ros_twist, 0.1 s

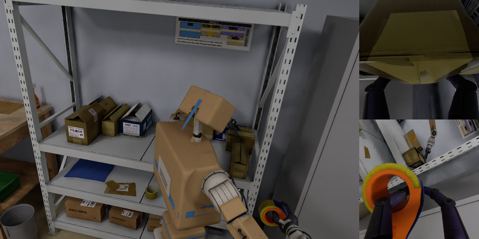R 405 -173 104, 26 96 -10, 51 -5 86, 20, tips 0 -23 146, 0 13 146. L 580 475 114, 61 -35 -71, 50 87 0, 97, tips 0 58 146, 0 -56 147. Base. Camera -393 -892 976, 31 85 -43, 95 -31 7

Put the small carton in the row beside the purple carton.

right_twist: {linear: {x: 0.000, y: 0.000, z: 0.000}, angular: {x: 0.00, y: 0.00, z: 0.00}}
right_gripper: {position: 0.005}
right_thumb: {thumb_x: 0.000, thumb_y: 0.000, thumb_z: 0.000}
right_index: {index_x: 0.000, index_y: 0.000, index_z: 0.000}
left_twist: {linear: {x: 0.000, y: 0.000, z: 0.000}, angular: {x: 0.00, y: 0.00, z: 0.00}}
left_gripper: {position: 0.098}
left_thumb: {thumb_x: 0.000, thumb_y: 0.066, thumb_z: -0.005}
left_index: {index_x: 0.000, index_y: -0.082, index_z: -0.010}
cmd_vel: {linear: {x: 0.000, y: 0.000}, angular: {z: 0.00}}
